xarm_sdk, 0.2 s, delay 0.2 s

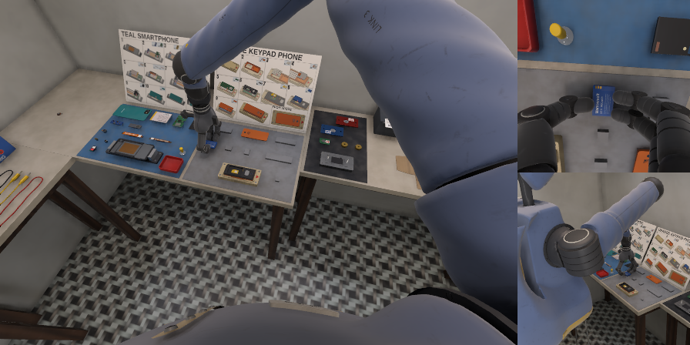R 802 149 816, 0 1 -100, 95 -31 0, 26, tips 0 -26 159, 15 23 160, -15 23 160. Base. Head -4 54. Camera 131 -6 1541, 58 -4 -81, -6 -100 0
arm.set_servo_cartesian([802.0, 149.3, 816.5, 180.0, -0.3, 72.2])
arm.set_gripper_position(146)
arm.move_thumb(0.0, -26.1, 158.7)
arm.move_index(15.2, 22.5, 160.2)
arm.move_middle(-15.2, 22.5, 160.1)
base.move(0.0, 0.0, 0.0)
head.move(-3.6, 54.2)

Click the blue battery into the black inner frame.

arm.set_servo_cartesian([798.8, 147.5, 837.2, 180.1, -0.3, 68.7])
arm.set_gripper_position(64)
arm.move_thumb(0.0, -21.2, 157.0)
arm.move_index(15.2, 17.8, 158.9)
arm.move_middle(-15.2, 18.5, 158.2)
base.move(0.0, -0.1, 0.0)
